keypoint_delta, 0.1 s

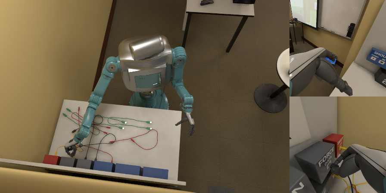R -601 1608 217, -6 76 -65, -100 -2 6, 4, tips 16 33 124, 16 58 125, 6 46 62. L 210 1589 384, -54 58 -61, -74 0 67, 96, tips 15 12 123, 21 -106 124, 4 -106 125. Base. Camera 1781, -4 92 38, 100 4 0

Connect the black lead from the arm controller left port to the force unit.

R501501497495498499504498499t502517494i503484493m500500500 L500500500 B500500500
